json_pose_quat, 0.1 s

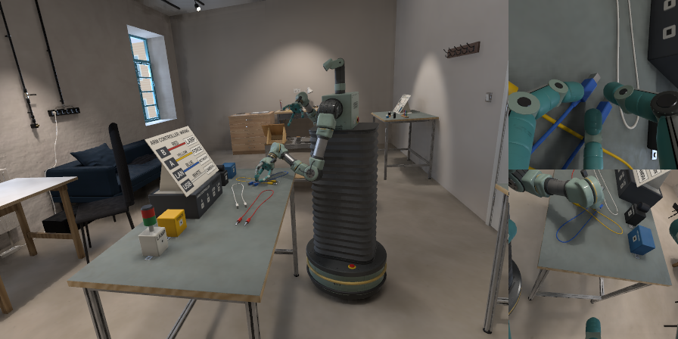R 379 -84 340, 4 87 -49, 100 -4 1, 142, tips 0 -82 147, 71 41 147, -71 41 147. L 415 436 39, 23 78 -58, 17 55 81, 22, tips 0 20 146, 17 -9 146, -16 -9 147. Base. Camera -360 1867 546, 47 -84 -27, -88 -46 -9
{"right": {"position": [0.379, -0.084, 0.340], "rotation": [0.348, -0.619, -0.601, -0.366], "gripper": 0.142, "thumb": [0.000, -0.082, 0.147], "index": [0.071, 0.041, 0.147], "middle": [-0.071, 0.041, 0.147]}, "left": {"position": [0.415, 0.436, 0.039], "rotation": [0.066, 0.131, 0.879, 0.453], "gripper": 0.022, "thumb": [0.000, 0.020, 0.146], "index": [0.017, -0.009, 0.146], "middle": [-0.016, -0.009, 0.147]}, "base": [0.000, 0.000, 0.000]}

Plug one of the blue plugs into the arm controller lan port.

{"left": {"position": [0.420, 0.449, 0.021], "rotation": [0.064, 0.128, 0.880, 0.452], "gripper": 0.023, "index": [0.017, -0.009, 0.147], "middle": [-0.016, -0.010, 0.146]}}
